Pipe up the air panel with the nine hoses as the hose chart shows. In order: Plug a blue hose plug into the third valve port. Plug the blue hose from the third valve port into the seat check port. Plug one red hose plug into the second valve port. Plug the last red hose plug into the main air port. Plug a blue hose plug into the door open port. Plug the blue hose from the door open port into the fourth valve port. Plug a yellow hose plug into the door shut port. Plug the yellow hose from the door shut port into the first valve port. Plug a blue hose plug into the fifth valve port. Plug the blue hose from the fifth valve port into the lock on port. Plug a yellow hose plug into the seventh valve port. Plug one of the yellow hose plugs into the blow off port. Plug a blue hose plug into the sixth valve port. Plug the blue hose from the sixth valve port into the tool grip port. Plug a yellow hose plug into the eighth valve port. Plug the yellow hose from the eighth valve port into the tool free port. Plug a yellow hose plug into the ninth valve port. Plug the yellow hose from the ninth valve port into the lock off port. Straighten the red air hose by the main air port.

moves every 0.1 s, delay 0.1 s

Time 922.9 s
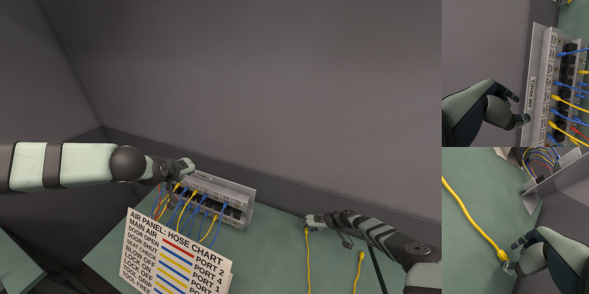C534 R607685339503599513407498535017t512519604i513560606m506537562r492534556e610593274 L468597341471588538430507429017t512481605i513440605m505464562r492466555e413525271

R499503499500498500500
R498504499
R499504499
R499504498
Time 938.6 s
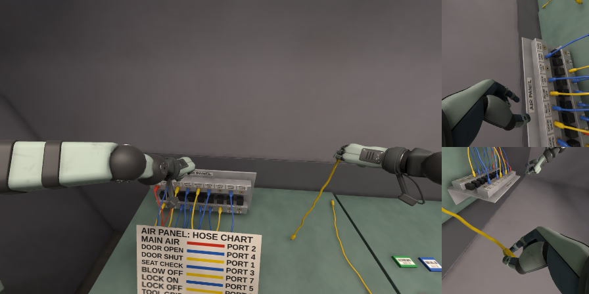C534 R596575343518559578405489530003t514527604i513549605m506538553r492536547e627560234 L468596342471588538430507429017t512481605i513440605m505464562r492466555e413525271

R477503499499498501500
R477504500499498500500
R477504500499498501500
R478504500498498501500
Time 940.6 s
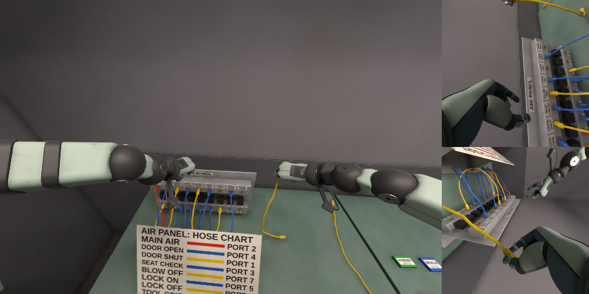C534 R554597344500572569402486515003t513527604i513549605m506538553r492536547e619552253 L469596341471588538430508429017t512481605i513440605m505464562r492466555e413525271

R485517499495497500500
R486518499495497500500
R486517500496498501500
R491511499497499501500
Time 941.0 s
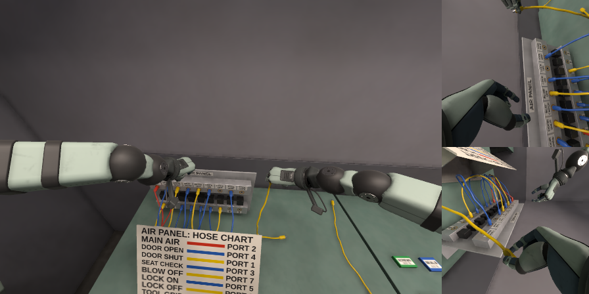C534 R548605344497577564402486512003t513527604i513549605m506538553r492536547e616551259 L469596341471588538430507429017t512481605i513440605m505464562r492466555e413525271

hold
hold
hold
hold
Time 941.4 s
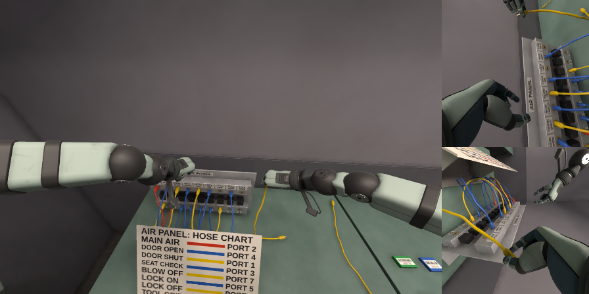C534 R545608344496579561402486512003t513527604i513549605m506538553r492536547e615551261 L469596341471588538430507429017t512481605i513440605m505464562r492466555e413525271

hold
R501499499
hold
R500499499
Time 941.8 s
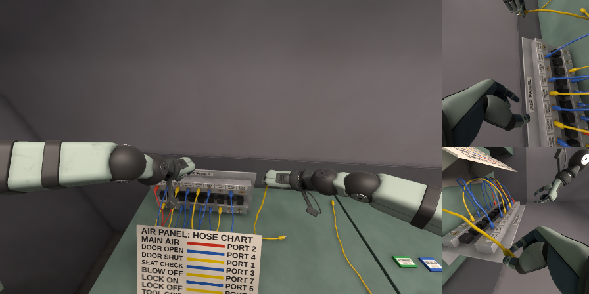C534 R546608344496579561402486512003t513527604i513549605m506538553r492536547e615552261 L469596341471588538430507429017t512481605i513440605m505464562r492466555e413525271

hold
hold
R494508499498499500500
R489516499496498500500
R487520500495497500500
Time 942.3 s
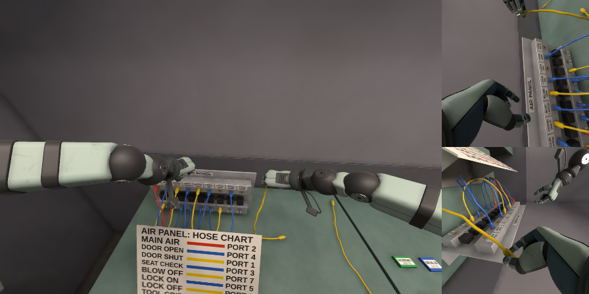C534 R545609344496579561402486512003t513527604i513549605m506538553r492536547e614552262 L469596341471588538430508429017t512481605i513440605m505464562r492466555e413525271

R488520500495497500500
R489520500496498501500e493510515
R490520499496498501500
R491520499495498501500
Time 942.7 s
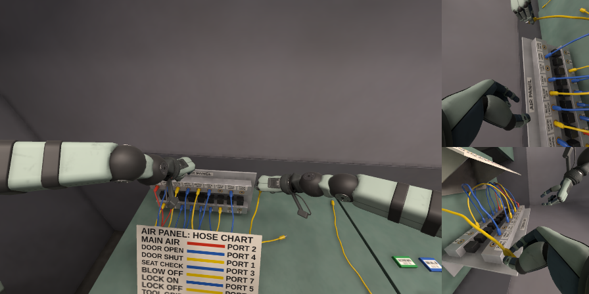C534 R540617344493583555401486509003t513527604i513549605m506538553r492536547e611554268 L469596341471588538430507429017t512481605i513440605m505464562r492466555e413525271

R492520499495498500500
R493521499496498500500
R494521500497499501500
R495521499497499501500
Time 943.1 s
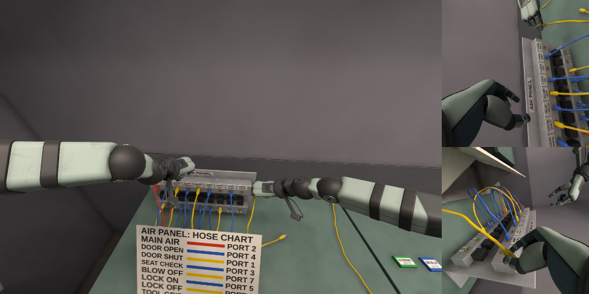C534 R536626344491587549401486507003t513527604i513549605m506538553r492536547e608557274 L469596341471588538430508429017t512481605i513440605m505464562r492466555e413525271

R495522499497499501500
R496522499497499501500
R496522499497500501500
R496522499497500500500
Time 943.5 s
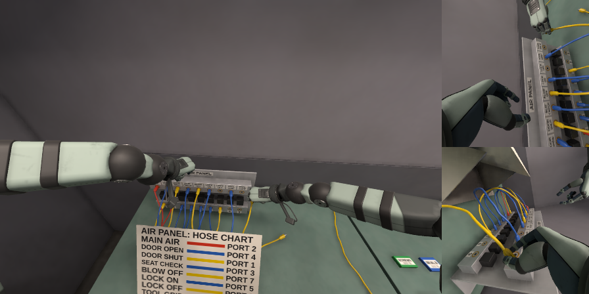C534 R534636344489589544401485506003t513527604i513549605m506538553r492536547e606561278 L469596341471588538430508429017t512481605i513440605m505464562r492466555e413524271

R496522500497500500500
R496523499496499501500e493517510
R496523499496499501500
R495522500497500501500
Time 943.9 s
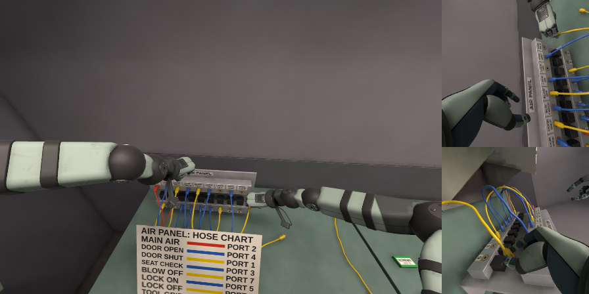C534 R533647344488591539401485507003t513527604i513549605m506538553r492536547e602569282 L469596341471588538430508429017t512481605i513440605m505464562r492466555e413524270

R494521500497500500500
R493521499497499500500
R492521500498498500500t499510497
R491522500498499500500
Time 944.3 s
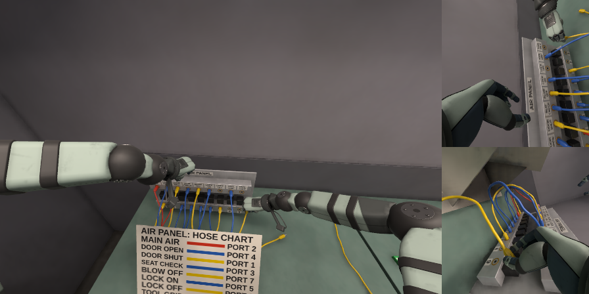C534 R530655344488593535401485507003t514527604i513549605m506538553r492536547e599573285 L469596341471588538430508429017t512481605i513440605m505464562r492466555e413524270

R489522500498499500500
R488521500497498500500
R487519501497498501500
R486515501498499501500
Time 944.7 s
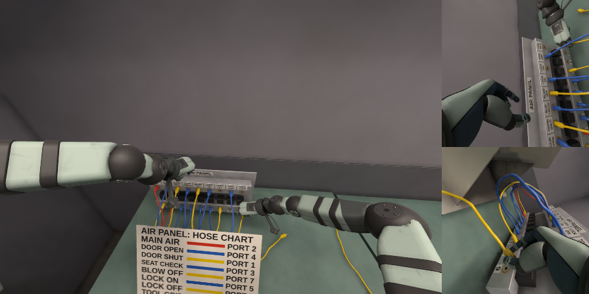C534 R526665345487594531401485505003t513527604i513549605m506538553r492536547e593579289 L469596341471588538430508429017t512481605i513440605m505464562r492466555e413524270

R484513501499499500500
R482510503e484514507
R481508504
R483506505
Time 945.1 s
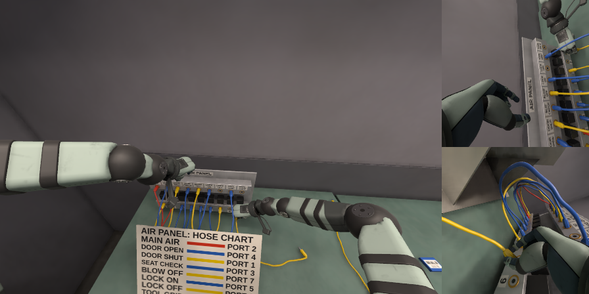C534 R519671346486595528401484503003t512527604i513549605m506538553r492536547e587585292 L469596341471588538430508429017t512481605i513440605m505464562r492466555e413524270

R484504505
R488501504500500500500t503510497
R492500502
R496500501
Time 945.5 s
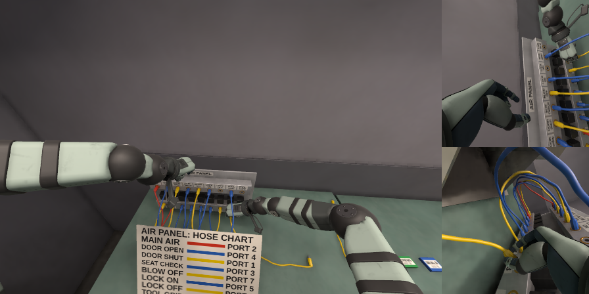C534 R512673348486595528401484503003t511527604i513549605m506538553r492536547e581588295 L469596341471588538430508429017t512481605i513440605m505464562r492466555e413524270

hold
hold
hold
hold
R501501499501501500500
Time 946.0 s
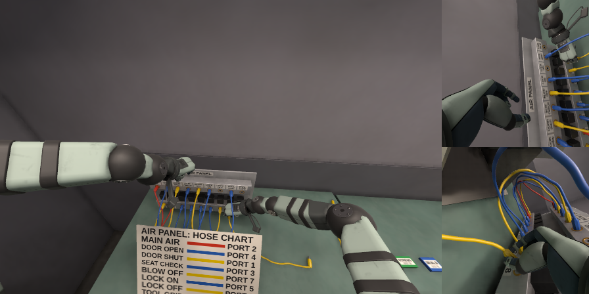C534 R511674349486595528401484504003t512527604i513549605m506538553r492536547e580588295 L469596341471588538430508429017t512481605i513440605m505464562r492466555e413524270

R502502500501502499500
R502502500501503499500
R502501501502503499500
R502501500
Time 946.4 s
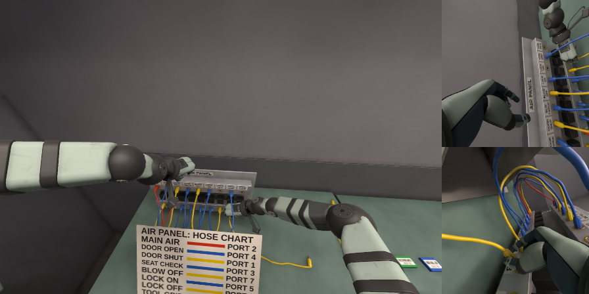C534 R512675349488595530401485506003t512527604i513549605m506538553r492536547e580588295 L469596341471588538430508429017t512481605i513440605m505464562r492466555e413524270

R502501500501501500500
R501500501501501500500t504510496
hold
R500498501
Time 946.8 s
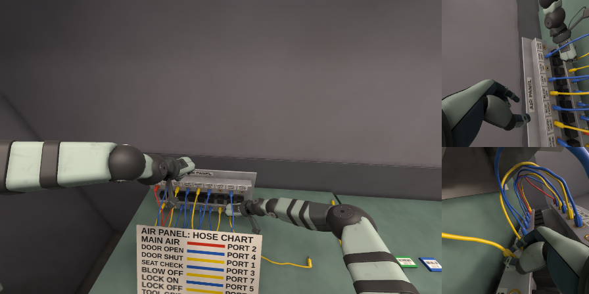C534 R512675350489594532401486508003t513527604i513549605m506538553r492536547e580589295 L469596341471588538430508429017t512481605i513440605m505464562r492466555e413524270

R500498501
R500499501
R500499500
R500499500
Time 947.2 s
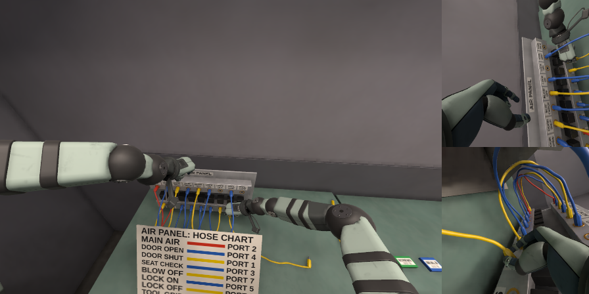C534 R512675351489594532401486508003t514527603i513549605m506538553r492536547e580589295 L469596341471588538430508429017t512481605i513440605m505464562r492466555e413524270

R501499500
R501499500
hold
hold
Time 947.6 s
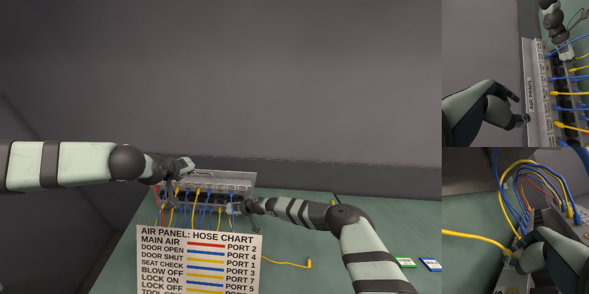C534 R512675351489594532401486508003t514527603i513549605m506538553r492536547e580589295 L469596341471588538430508429017t512481605i513440605m505464562r492466555e413524270

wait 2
R500498499501500500500
R500498499503500499500
R500497499504500499500
R501497499504499499500
R501497499504499500500
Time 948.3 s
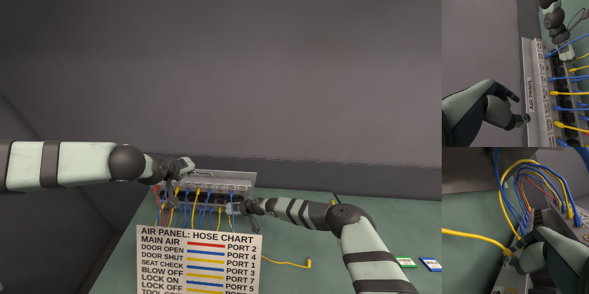C534 R512674351490593535401486507003t514527603i513549605m506538553r492536547e580588295 L469596341471588538430508429017t512481605i513440605m505464562r492466555e413524270

R501497499504499500500t500510497i501491497
R501497499504500499500
R501497499505500499500
R500497500505500499500
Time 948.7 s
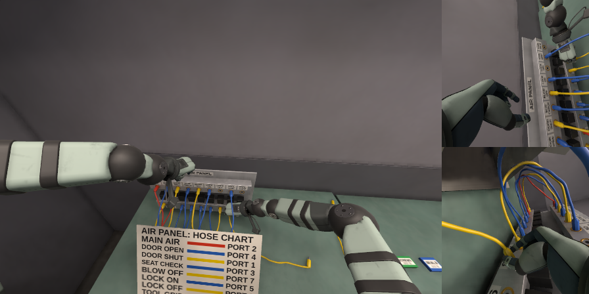C534 R512674351490591540401487505003t514527603i513549605m506538553r492536547e581588295 L469596341471588538430508429017t512481605i513440605m505464562r492466555e413524270

R501497500504499500500
R501496500504499500500
R501497499504500499500
R500498499503500499500
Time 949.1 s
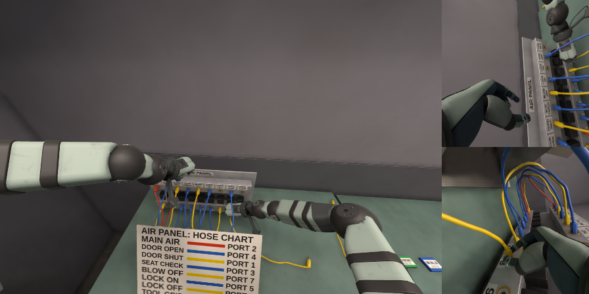C534 R513673352490589545401487503003t514527603i513549605m506538553r492536547e582587294 L469596341471588538430508429017t512481605i513440605m505464562r492466555e413524271

hold
hold
Rt501517494i503483493m500500501r500500501
Rt503527488i506473486
Rt503530485i506470483
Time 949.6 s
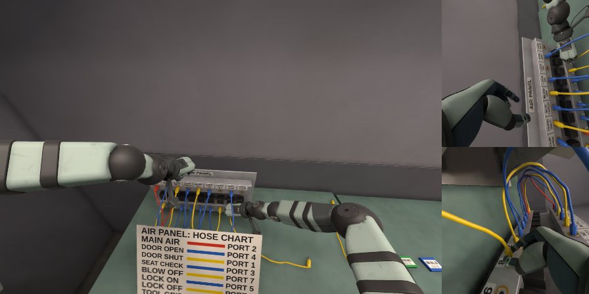C534 R512672352491588547401488503003t514528603i513548605m506538553r492536547e582587294 L469596341471588538430508429017t512481605i513440605m505464562r492466555e413524270

hold
Rt503530485m500500499r500500499
R500499500
hold
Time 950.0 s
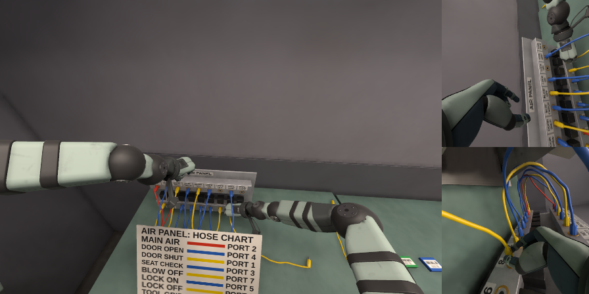C534 R512672352491588547401488503002t514529603i514548605m506538553r492536547e582587294 L469596341471588538430508429017t512481605i513440605m505464562r492466555e413524270

R500499501
R501499502
R501499502
R501499502
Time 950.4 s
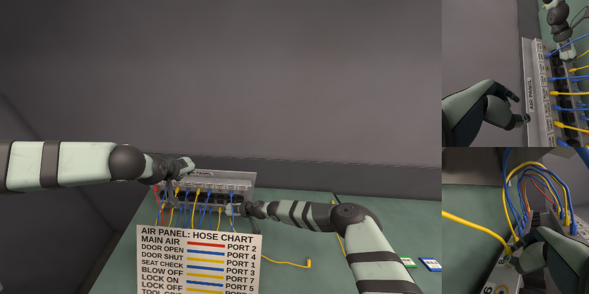C534 R512673352491588547401488503002t514529603i514548605m506538553r492536547e582587295 L469596341471588538430508429017t512481605i513440605m505464562r492466555e413524271

R501499503
R501499504
R501499503
R502499503
